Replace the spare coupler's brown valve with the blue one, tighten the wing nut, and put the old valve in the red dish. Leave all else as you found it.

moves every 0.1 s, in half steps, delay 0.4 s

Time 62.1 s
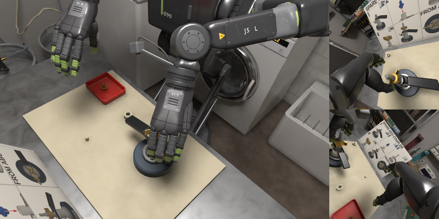C549 R459604376491599487475485404096t515488623i521606624m504606626r487607622l472604602e420575466 L510621330500600501524499597078t518501624i521409626m504408626r488408622l472406608e592561374

L463500495500488500500t500495501
L462498516500490500500t502496501e457500496
L468498529498490500500t503496501e467504495
L480498541498488500500t504498500e481504497
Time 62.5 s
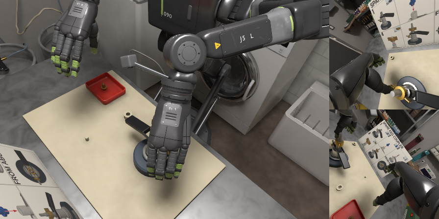C549 R459604375491599487475486404096t515488623i521606624m504606626r487607622l472604602e420575466 L507622321500600501516499599078t513501624i521408626m504408626r488408622l472406608e587562373

L493498548500488500500t505500500e494502499
L511498547500488500500e507496503
L526496541500488500500t503504500e519492505
L540498526500488500500t501505500
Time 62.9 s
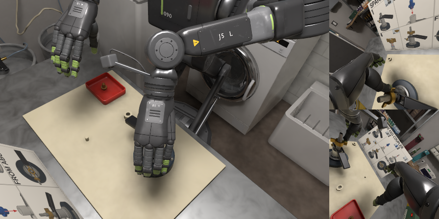C549 R459604375491599487475486404096t515488623i521606624m504606626r487607622l472604602e420574466 L500622324500600501508499600072t512495625i521409626m504408626r488408622l472406608e578562372

L548498511500488500500t499506499
L548500495500488498500
L538498486500490498500t496504499
L512498500t496501500
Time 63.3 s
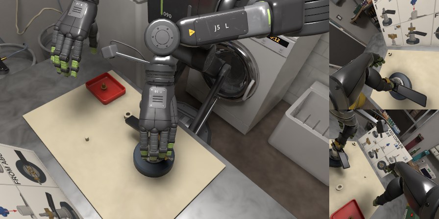C549 R459604375491599487475485404096t515488623i521606624m504606626r487607622l472604602e420574466 L504622333499600500498500600072t519495625i521409626m504408626r488408622l472406608e582561373

L485496518500498500500t495499500
L479494519t497498500
L489496510t500498501
hold
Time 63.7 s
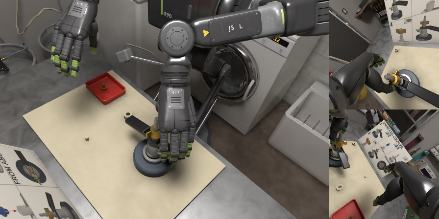C549 R459604375491599487475486404096t515488623i521606624m504606626r487607622l472604602e420574466 L511622331500600500491500600078t518501624i521408626m504408626r488408622l472406608e586561373

Lt501499500
hold
hold
hold
